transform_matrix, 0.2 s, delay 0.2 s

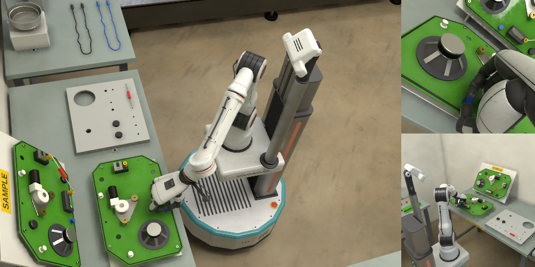R 480 353 25, 1 0 -100, 100 4 1, 3, tips 25 48 154, 26 81 156, 9 64 89, -14 62 80, -31 59 72. Base. Camera 690 1105 1601, -23 -55 -80, -96 26 9
matrix: -0.038 0.999 0.006 0.480 0.999 0.038 -0.001 0.353 -0.001 0.006 -1.000 0.025; gripper: 0.003; thumb: 0.025 0.048 0.154; index: 0.026 0.081 0.156; middle: 0.009 0.064 0.089; ring: -0.014 0.062 0.080; little: -0.031 0.059 0.072
base: 0.000 0.000 0.000

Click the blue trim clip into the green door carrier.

matrix: -0.038 0.999 0.004 0.480 0.999 0.038 -0.001 0.353 -0.001 0.004 -1.000 0.026; gripper: 0.007; thumb: 0.025 0.045 0.155; index: 0.026 0.084 0.157; ring: -0.014 0.062 0.079; little: -0.030 0.059 0.072
